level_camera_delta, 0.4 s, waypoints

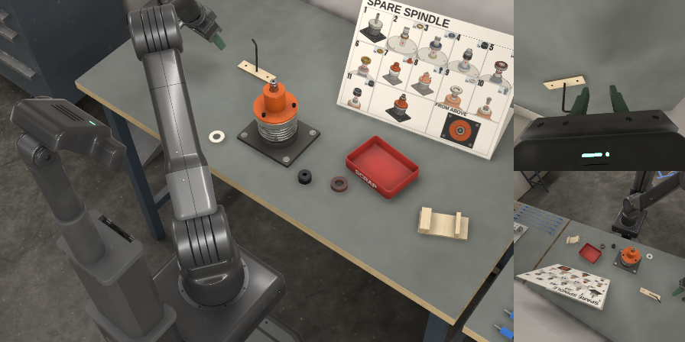R -223 1256 1463, 30 91 28, -68 0 73, 38. Base. Camera 1349, -7 78 62, 100 9 0

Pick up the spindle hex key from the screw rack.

R531474503470440519500 B500500500
